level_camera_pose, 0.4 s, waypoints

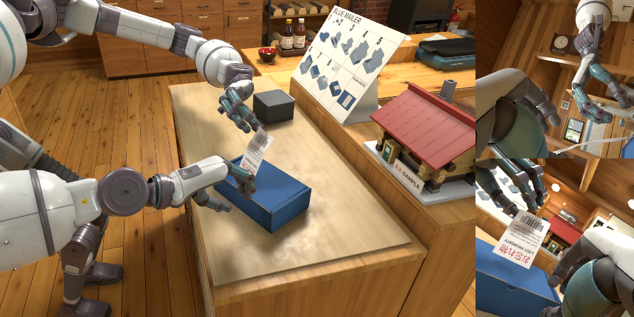R -12 497 564, 53 81 25, 73 -58 35, 31, tips 22 32 153, 30 83 155, 6 83 154. L 35 414 726, 48 37 -79, 49 63 60, 40, tips 21 -28 153, 30 -88 155, 5 -88 154. Base. Camera 1388, 0 57 82, 100 1 0
R497624391553581525573442535031t500500500i500500500m500500500 L509603432548537421549563560040t500500500i500500500m500500500 B500500500

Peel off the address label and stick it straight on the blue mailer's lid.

R497624391553581525573442535030 L510604427548544424533571562040t500500501i500499500
